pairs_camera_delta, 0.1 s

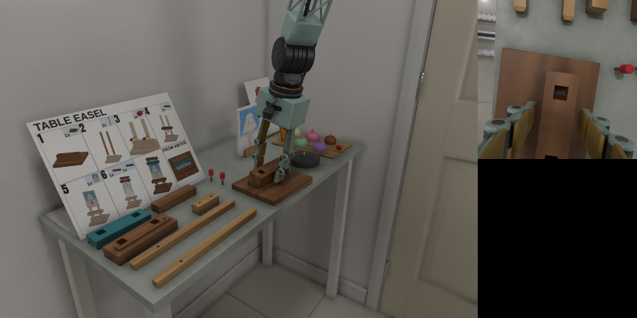R 91 28 1029, -13 85 50, -72 -43 54, 67. Camera 486, -2 -92 -39

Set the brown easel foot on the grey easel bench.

position x=+6 y=-1 z=+3 rotation rx=+0.0 ry=+0.0 rz=-0.1
